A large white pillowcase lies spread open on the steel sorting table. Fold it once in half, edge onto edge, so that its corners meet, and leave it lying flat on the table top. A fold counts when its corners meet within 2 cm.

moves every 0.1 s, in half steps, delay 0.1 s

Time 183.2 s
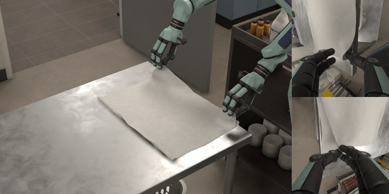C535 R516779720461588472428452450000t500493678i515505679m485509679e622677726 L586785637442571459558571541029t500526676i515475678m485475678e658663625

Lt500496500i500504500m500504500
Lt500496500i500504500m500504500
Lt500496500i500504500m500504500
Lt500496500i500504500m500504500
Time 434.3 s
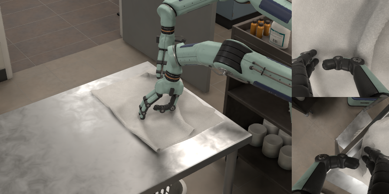C535 R524794738497599489475489404031t500528631i515581677m485581677e601691713 L516797648479598497596522517030t500471636i515419677m485420677e568691579

R503502530t500501504
R502502531 Lt500500498
R500504527t500500503 Lt500501498
R500504524t500500503 Lt500502498
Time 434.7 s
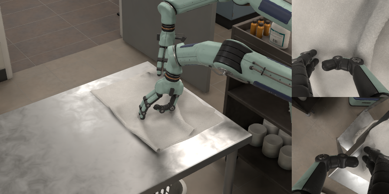C535 R525794743497599489475489404029t500529635i515580678m485581677e601693714 L516797648478598497596522517030t500472633i515419677m485420677e568691579

R499502523t500500502 Lt500502498
R499502520t500499497 L500508500t500501497
Rt500499498 Lt500500498
Rt500499498
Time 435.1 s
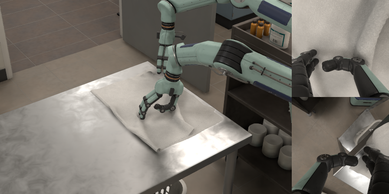C535 R525794748497599490475489404030t500528635i515580678m485581677e601697715 L516797648478598496596522517031t500473629i515419677m485420677e568691579

Rt500500497 Lt500499502
Rt500500496 Lt500499504
Lt500499505
Rt500500499 Lt500499505
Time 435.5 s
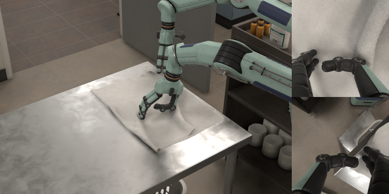C535 R525794748497599490475489404030t500528632i515580678m485581677e601697715 L516797648478598496596522517030t500472631i515419677m485420677e568691579

R499498501t500500501
R499492501t500500502
R500484500t500500503 Lt500500502
R501478499t500501503 Lt500500501
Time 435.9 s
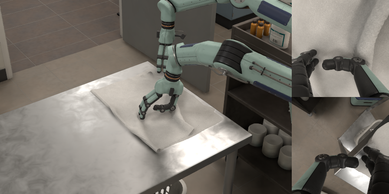C535 R525793748497599490475490404028t500528633i515579678m485579678e601695715 L516797648478598496596522517030t500471636i515419677m485420677e568691580

R500474497500504500500t500501501 Lt500501497
R499474493500510500500t500500496 Lt500501498
R501476486500518500500t500498498 Lt500501498
R502478476501526499500t500498498 Lt500500497
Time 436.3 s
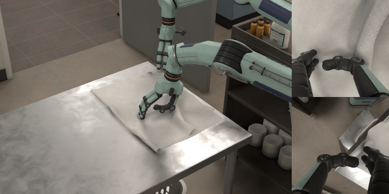C535 R525787746497599490468490406028t500528632i515579678m485579678e602690714 L516797648478598496596522517031t500472634i515419677m485420677e568691580

R501478472501532499500t500499497
R501480469500534500500t500500497
R504482472500534500500t500500499 Lt500500501
R504482475500534500500t500500501
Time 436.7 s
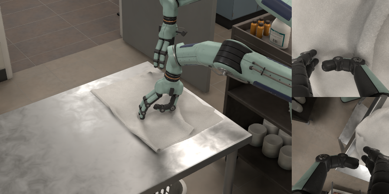C535 R526783740495600492446491416029t500527629i515579678m485579678e604681711 L516797648478598496596522517030t500472631i515419677m485419677e568691580

R501482475499534499500 Lt500500503
R500484473499532499500t500501502 Lt500499504
R500488476500528500500t500501502
R499490482500522500500 Lt500500499
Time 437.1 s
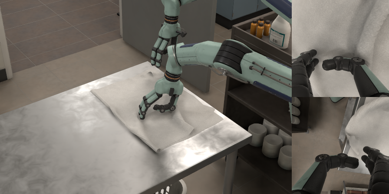C535 R526780735493600494428491432029t500528632i515579678m485579678e605674708 L516797648478598496596522517030t500471636i515419677m485419677e568691580

R500494492500512500500t500500497
R500498497500504500500t500499497
Rt500499497 Lt500500499
Lt500501497
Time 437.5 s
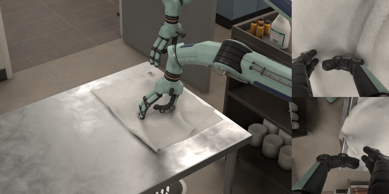C535 R526779734493600494424491436029t500528629i515579678m485579678e606673707 L516797648478598496596522517030t500472633i515419677m485419677e568691580

Lt500501498
R499504501500494500500t500500501 Lt500501498
R500510503500486500500t500500502 Lt500501497
R500514506500476500500 Lt500500498
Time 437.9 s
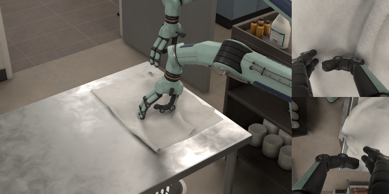C535 R526779734493600494427490432029t500528630i515579678m485579678e605673707 L516797648478598496596522517031t500473630i515419677m485419677e568691580

R498514507500470500500t500501502
R498516507500468500500 Lt500499502
R497518506500468500500t500500498 Lt500499503
R497520506500466500500 Lt500499504
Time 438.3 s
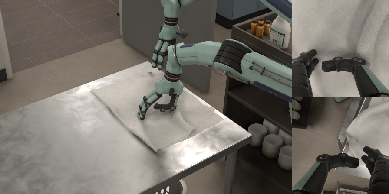C535 R526783735495600492445491417028t500528631i515579678m485579678e604678710 L516797648478598496596522517030t500472631i515419677m485419677e568691580

R495520507500466500500 Lt500499504
R497520506500468500500 Lt500500504
R497522506500468500500 Lt500500503
R498520504499474501500t500500501
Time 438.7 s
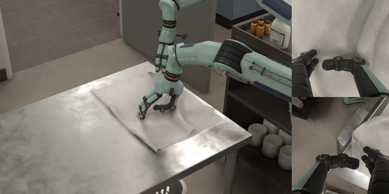C535 R525787736496600491464490407029t500528629i515579678m485579678e603682711 L516797648478598496596522517030t500471635i515419677m485419677e568691579

R500518506500482500500t500500502 Lt500500497
R498516504500490500500t500500502
R496516501t500500502
R497518500
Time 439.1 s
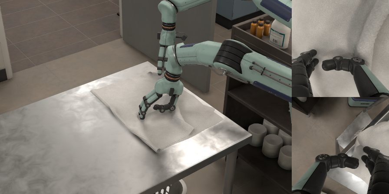C535 R525791737497599490475490404029t500527631i515579678m485579678e602687712 L516797648478598496596522517030t500472633i515419677m485419677e568691580

R500518500t500500498 Lt500500499
R500516500t500499497 Lt500501497
R500512500
hold
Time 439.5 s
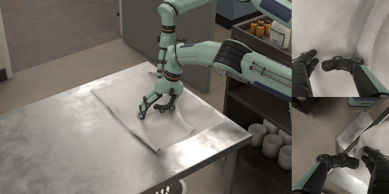C535 R525794737497599490475490404030t500527629i515579678m485579678e602689713 L516797648478598496596522517031t500472630i515419677m485419677e568691580

R501504499 Lt500501499
Rt500501500
Rt500501501 Lt500500501
Rt500501502 Lt500499502
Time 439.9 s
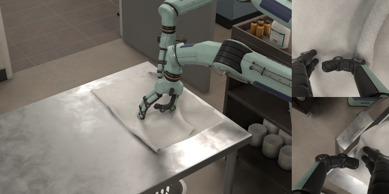C535 R525794737497599490475489404029t500528629i515579678m485579678e602689713 L516797648478598496596522517031t500473630i515419677m485419677e568691580

R500502506t500501504 Lt500499504
R498502510t500501505 Lt500499504
R498502515 Lt500499504
R499502520t500499497
R499502523t500499497 Lt500500502
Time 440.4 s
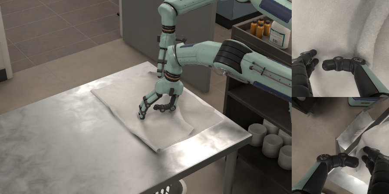C535 R525794739497599490475489404028t500529634i515579678m485580678e602690713 L516797648478598496596522517030t500471635i515419677m485419677e568691580

R499502523 Lt500500503
R498502524t500499498 Lt500500501
R499502523t500500499 Lt500500497
R499502523 Lt500501497
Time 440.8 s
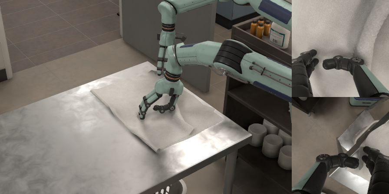C535 R525794744497599490475489404030t500528631i515579678m485580678e601693714 L516797648478598496596522517030t500472637i515419677m485419677e568691579

R499500523t500500501 Lt500501497
R499502523 Lt500501497
R500502524t500500502
R500502524t500501503 Lt500500499
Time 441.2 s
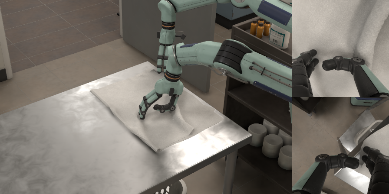C535 R525794748497599490475489404029t500528631i515579678m485580678e601697715 L516797648478598496596522517031t500472633i515419677m485419677e568691580

R502500523t500501502
R503500521t500500498 Lt500499502
R505502523t500499497 Lt500499503
R503502524t500499497 Lt500499504
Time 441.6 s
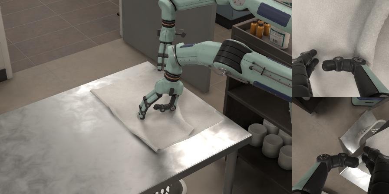C535 R526794754497599490475490404028t500528631i515579678m485580678e601701716 L516797648478598496596522517030t500472633i515419677m485419677e568691580

R502502526 Lt500500504
R503500524
R505500523t500500501 Lt500500499
R505498523 Lt500500496
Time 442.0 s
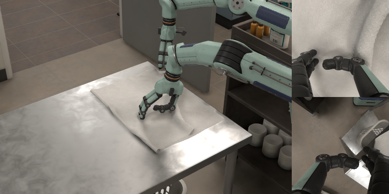C535 R527794759497599490475490404029t500528629i515579678m485579678e600706717 L516797648478598496596522517030t500472637i515419677m485419677e568691580

R505498520t500501502 Lt500501498
R505500517 Lt500502498
R504500513t500500498 Lt500501498
Rt500499497 Lt500500497
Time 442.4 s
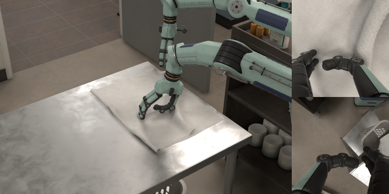C535 R528794763497599490475490404028t500528632i515579678m485579678e600710718 L516797648478598496596522517031t500473634i515419677m485419677e568691579

Lt500500496
Lt500500498
R499500501 Lt500499500
Rt500500501 Lt500499503
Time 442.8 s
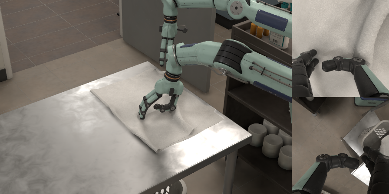C535 R528794763497599490475490404029t500527628i515579678m485579678e600711718 L516797648478598496596522517031t500472630i515419677m485419677e568691580

Lt500499504
Rt500501502 Lt500500505
R499494499t500501502 L500508497
R497486500t500501503 L496508496t500500503
